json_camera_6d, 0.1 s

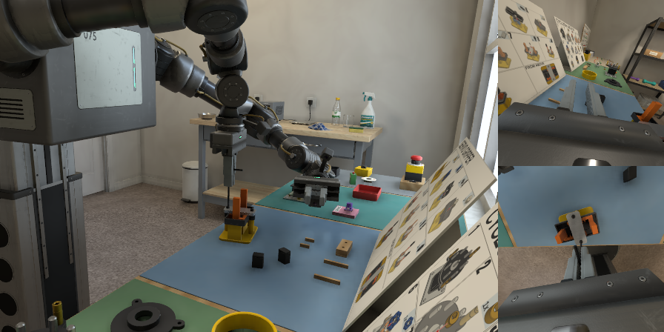R -47 35 853, -4 97 23, -27 21 -94, 4. L 148 75 805, -21 21 -95, -98 -9 20, 21. Base. Camera 361, 4 -97 -23
{"right": {"position": [-0.047, 0.035, 0.853], "rotation": [0.962, 0.096, -0.254, -0.270, 0.212, -0.939], "gripper": 0.004}, "left": {"position": [0.148, 0.075, 0.805], "rotation": [0.041, -0.974, -0.222, -0.977, -0.086, 0.197], "gripper": 0.021}, "base": [0.000, 0.000, 0.000]}

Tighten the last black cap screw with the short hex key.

{"right": {"position": [-0.048, 0.036, 0.854], "rotation": [0.930, 0.117, -0.348, -0.365, 0.201, -0.909], "gripper": 0.000}, "left": {"position": [0.148, 0.075, 0.805], "rotation": [0.041, -0.974, -0.222, -0.977, -0.086, 0.197], "gripper": 0.021}, "base": [0.000, 0.000, 0.000]}
